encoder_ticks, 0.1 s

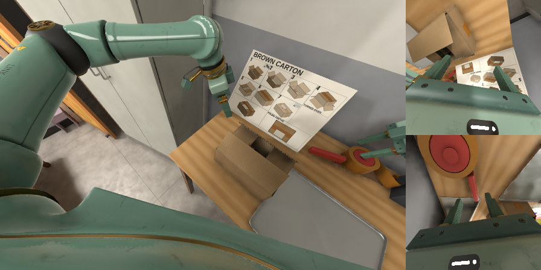R joints 62 56 -47 49 -123 109 48, 516 -495 130, 5 42 -91, -99 13 0, 52. L joints 98 28 -91 98 115 -80 21, 502 30 247, 11 -35 -93, 95 32 -1, 100. Torso joints 339. Base. Camera 134 17 583, 54 14 -83, 25 -97 0
2751,2683,1516,2604,646,3294,2596,52,3160,2369,1015,3161,3354,1134,2285,100,339,0,0,2048

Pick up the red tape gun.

2725,2666,1527,2593,654,3259,2610,52,3160,2369,1015,3160,3354,1134,2284,100,339,0,0,2048
